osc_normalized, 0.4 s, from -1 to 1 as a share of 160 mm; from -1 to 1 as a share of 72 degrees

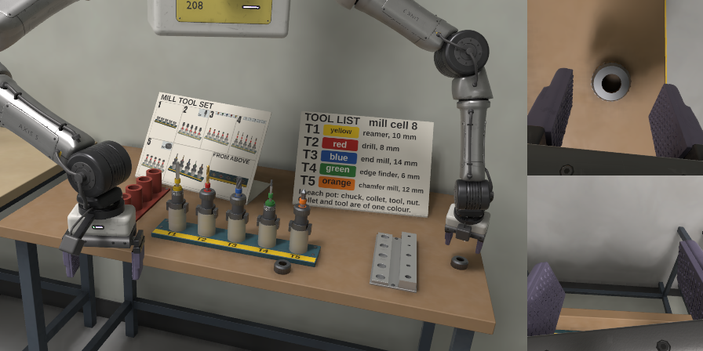R 482 -270 240, 1 0 -100, -25 -97 0, 94. L 245 613 76, -29 29 -91, 71 71 0, 64. Base. Camera 1295 -259 736, -89 27 -38, 27 96 6

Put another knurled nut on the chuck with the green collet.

[0.000, 0.000, 0.000, 0.000, 0.000, 0.000, -1.00, 0.002, 0.010, -0.127, 0.000, 0.000, 0.000, -0.38, 0.000, 0.000, 0.000]
